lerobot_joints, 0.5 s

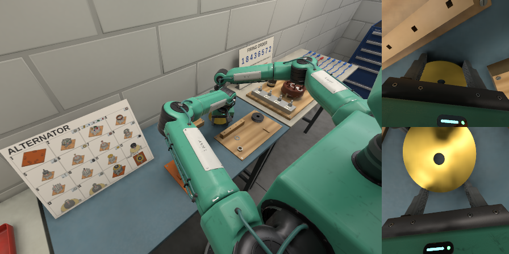R joints 91 34 -109 71 -76 76 70, 692 -250 10, -12 8 -99, 59 81 0, 71. L joints 90 -8 -108 68 -89 67 -139, 599 -184 8, 11 -8 -99, 59 81 0, 71. Torso joints 636. Base. Camera 112 369 700, 57 -41 -71, -58 -82 1
{"right_j1.pos": 90.8, "right_j2.pos": 34.0, "right_j3.pos": -108.6, "right_j4.pos": 71.2, "right_j5.pos": -75.6, "right_j6.pos": 75.6, "right_j7.pos": 69.9, "right_grip.pos": 65, "left_j1.pos": 90.0, "left_j2.pos": -8.4, "left_j3.pos": -108.2, "left_j4.pos": 68.1, "left_j5.pos": -88.7, "left_j6.pos": 67.2, "left_j7.pos": -138.8, "left_grip.pos": 65, "t1.pos": 636.0, "forward.pos": 0.0, "left.pos": 0.0, "turn_left.pos": 0.0}

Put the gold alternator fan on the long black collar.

{"right_j1.pos": 95.9, "right_j2.pos": 35.5, "right_j3.pos": -106.5, "right_j4.pos": 74.3, "right_j5.pos": -72.9, "right_j6.pos": 81.3, "right_j7.pos": 71.1, "right_grip.pos": 61, "left_j1.pos": 95.9, "left_j2.pos": -6.9, "left_j3.pos": -104.5, "left_j4.pos": 70.9, "left_j5.pos": -85.7, "left_j6.pos": 70.8, "left_j7.pos": -138.4, "left_grip.pos": 61, "t1.pos": 636.0, "forward.pos": 0.0, "left.pos": -0.1, "turn_left.pos": 0.0}
